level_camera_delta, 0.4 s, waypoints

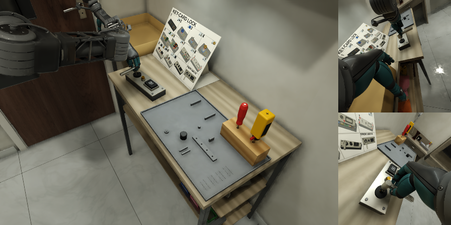R -184 684 1008, 2 100 -2, 66 -2 -75, 11, tips 15 34 124, 23 60 125, 7 60 125, -10 42 56. L -362 634 1264, 0 100 0, -84 0 54, 96, tips 15 12 123, 21 -106 124, 4 -106 125, -13 -107 122. Base. Camera 783, 0 71 71, 100 1 0

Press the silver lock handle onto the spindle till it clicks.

R497500504501502500489t501515495i499493498m499492496r500499500 L500500500t500500500
